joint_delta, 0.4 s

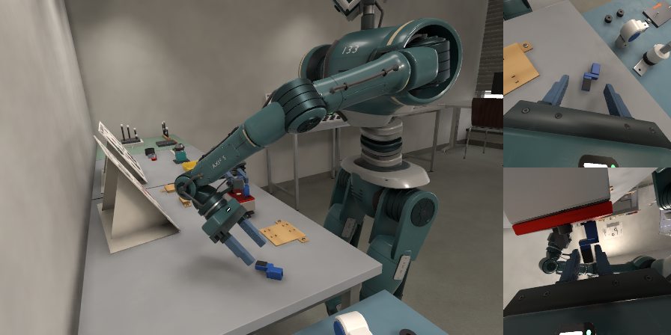R joints 32 42 -53 82 -44 68 79, 409 -87 118, -18 97 -17, -98 -19 -1, 28. L joints 80 7 -129 47 112 -99 0, 448 208 50, -56 42 -71, 60 80 0, 66. Torso joints 474. Base. Camera 584 782 421, -23 -93 -28, -96 26 -7

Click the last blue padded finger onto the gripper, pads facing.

R504509501518501494515500 L502498502498501496500466
